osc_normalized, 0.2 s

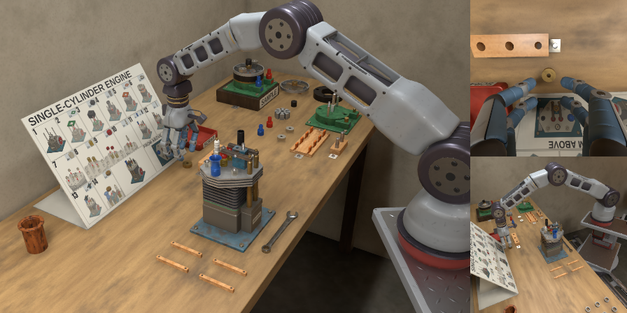R 843 -462 50, 0 0 -100, 54 84 0, 38, tips 18 -27 146, 18 27 146, -18 27 147, -18 -27 147. Base. Camera 755 753 761, -5 -85 -52, -100 6 0

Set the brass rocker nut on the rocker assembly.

[-0.001, -0.004, -0.003, 0.000, 0.000, 0.000, 0.40, 0.000, 0.000, 0.000, 0.000, 0.000, 0.000, 0.000, 0.000, 0.000, 0.000, 0.000, 0.000, 0.000, 0.000, 0.000]
